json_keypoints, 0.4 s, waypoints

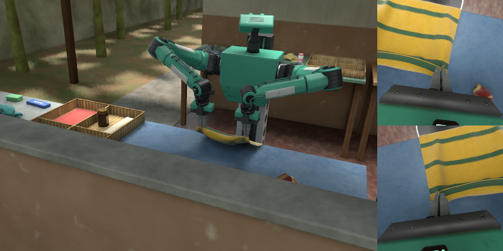R 535 -106 150, -17 0 -99, 0 100 0, 3. L 537 122 150, -16 0 -99, 0 100 0, 3. Base. Camera 2109 486 903, -84 -36 -41, -40 92 2
{"right": {"points": [555.4, -105.2, 268.6, 535.3, -116.9, 150.3, 535.3, -94.3, 150.3]}, "left": {"points": [555.8, 122.1, 268.7, 536.5, 133.2, 150.2, 536.5, 110.6, 150.3]}, "base": [0.0, 0.0, 0.000]}

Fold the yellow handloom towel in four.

{"right": {"points": [606.5, -105.3, 266.2, 587.4, -117.3, 147.8, 587.3, -94.1, 147.7]}, "left": {"points": [605.9, 122.8, 266.2, 587.6, 134.2, 147.5, 587.7, 111.0, 147.6]}, "base": [-0.3, -0.3, 0.000]}
